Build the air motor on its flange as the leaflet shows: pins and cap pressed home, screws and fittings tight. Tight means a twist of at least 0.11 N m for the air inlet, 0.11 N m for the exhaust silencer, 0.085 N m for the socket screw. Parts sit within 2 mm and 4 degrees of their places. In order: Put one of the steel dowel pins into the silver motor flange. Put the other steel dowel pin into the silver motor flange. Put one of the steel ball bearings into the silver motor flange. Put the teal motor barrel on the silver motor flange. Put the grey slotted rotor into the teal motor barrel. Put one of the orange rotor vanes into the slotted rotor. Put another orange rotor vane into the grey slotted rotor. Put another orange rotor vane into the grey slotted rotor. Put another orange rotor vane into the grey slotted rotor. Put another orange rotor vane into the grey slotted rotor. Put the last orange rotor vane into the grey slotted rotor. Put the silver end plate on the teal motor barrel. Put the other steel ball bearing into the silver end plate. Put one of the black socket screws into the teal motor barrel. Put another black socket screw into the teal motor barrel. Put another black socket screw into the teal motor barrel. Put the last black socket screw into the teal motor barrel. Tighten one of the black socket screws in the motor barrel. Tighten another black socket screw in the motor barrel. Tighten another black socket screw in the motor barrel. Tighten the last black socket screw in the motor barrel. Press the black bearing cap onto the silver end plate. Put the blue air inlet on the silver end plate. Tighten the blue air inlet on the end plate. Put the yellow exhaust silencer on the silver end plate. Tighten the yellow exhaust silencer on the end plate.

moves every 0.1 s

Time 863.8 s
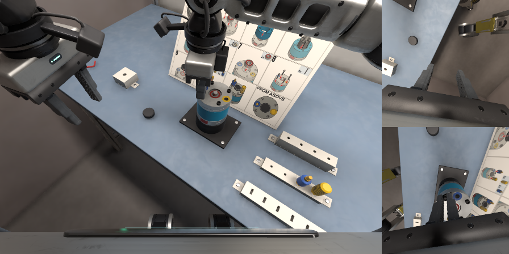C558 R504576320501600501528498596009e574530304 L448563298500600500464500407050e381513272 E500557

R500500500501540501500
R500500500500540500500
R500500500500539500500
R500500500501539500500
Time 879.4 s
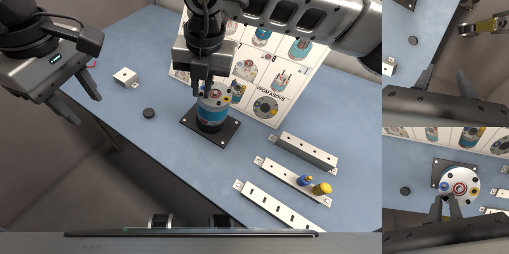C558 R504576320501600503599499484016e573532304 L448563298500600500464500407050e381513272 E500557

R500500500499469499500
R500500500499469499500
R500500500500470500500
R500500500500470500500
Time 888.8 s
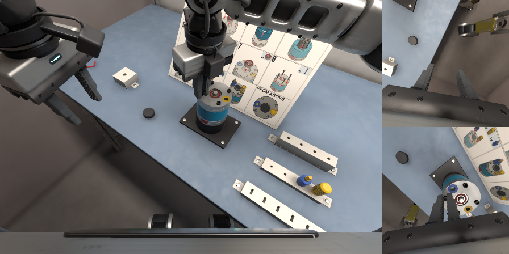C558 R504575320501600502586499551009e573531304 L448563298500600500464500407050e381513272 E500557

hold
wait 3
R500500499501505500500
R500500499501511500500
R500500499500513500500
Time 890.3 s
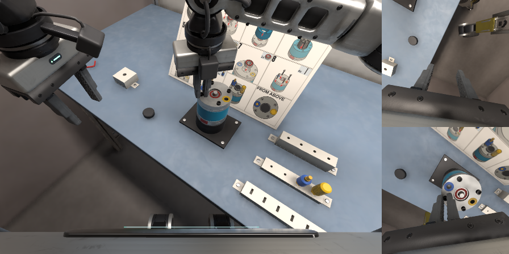C557 R508576324501600502599499516008e577532307 L451563303500600500463500407050e384514278 E500557

R500500500500504500500
R500500500500499500500
hold
hold
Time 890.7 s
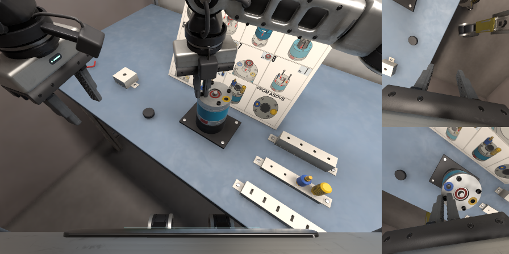C558 R504575320501600502599499517008e574532303 L448563298500600500464500407050e381513272 E500557

hold
hold
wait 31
R500500500500517500500
R500500500500534501500
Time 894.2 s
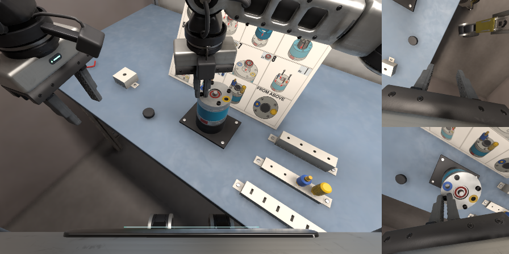C558 R504575320501600502600499500009e573532303 L448563298500600500464500407050e381513272 E500557

R500499500500539501500
R500500500500491500500
R500500500500475499500
hold
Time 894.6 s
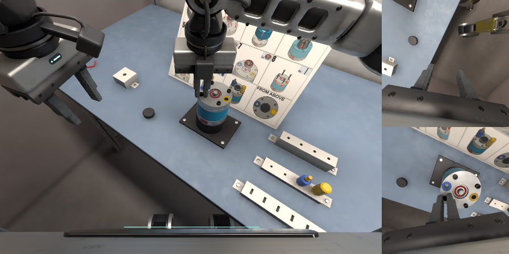C558 R504575320501600502600499500008e574532303 L448563298500600500464500407050e381513272 E500557

hold
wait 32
R500500500500500500515
R500500500500500500514
hold
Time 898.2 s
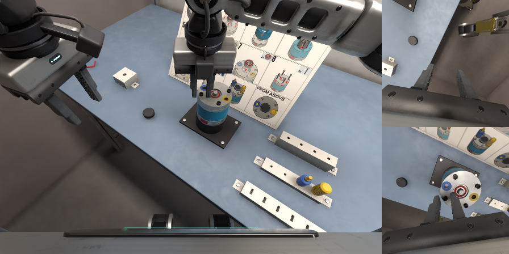C558 R504575320501600502600499500022e573532303 L448563298500600500464500407050e381513272 E500557

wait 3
R500498500
R500496500500500500505
R500494500
R500492500499500500500e500490501
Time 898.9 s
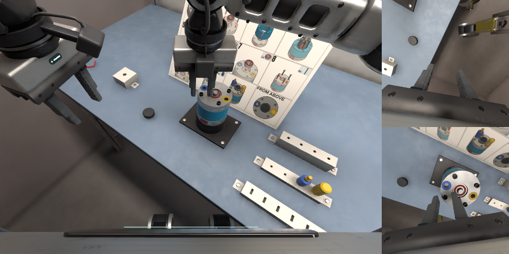C558 R504574320501600502600499500027e573531304 L448563298500600500464500407050e381513272 E500557

R500488500
R500486499
R500487499499500501500
R500490499499500501503e501489500
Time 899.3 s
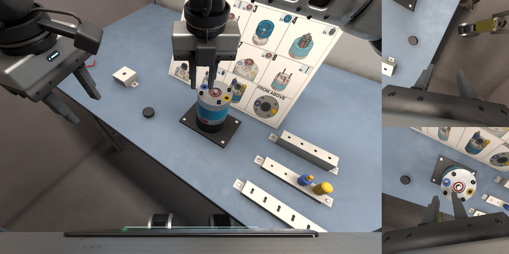C558 R504568319500600501600500500027e573526304 L448562298500600500464500407050e381513272 E500557

R500494500
R500496500
hold
hold
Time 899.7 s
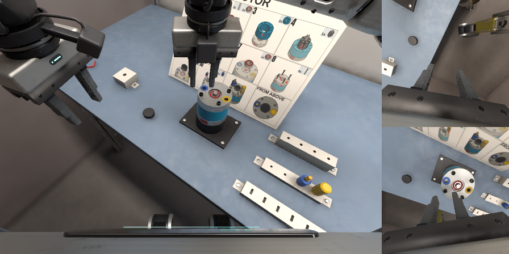C558 R504567319500600500600500500030e574525304 L448563298500600500464500407050e381514272 E500557

hold
B496500500
B483500500
B468500500
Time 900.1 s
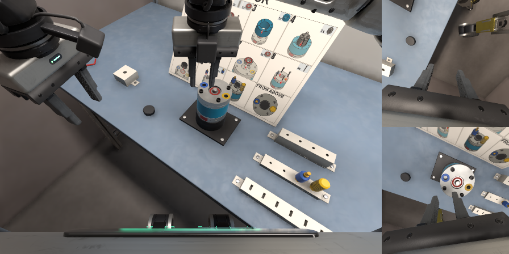C557 R508567322500600500600500498030e577525306 L451563301500600499463500407050e384514277 E500557

B458500500
B459500500
B469500500
R500501502 B486500500
